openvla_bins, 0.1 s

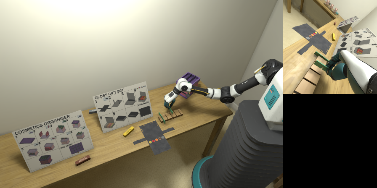R 220 104 1474, 1 72 69, -91 29 -30, 0, tips 15 40 124, 23 53 125, 7 53 125, -10 43 56, -22 41 51. Base. Camera 1981, -2 -72 -69

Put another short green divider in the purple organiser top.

136 111 131 128 124 126 0 128 128 128 128 128 128 128 128 128 128 128 128 128 128 128 128 128 128
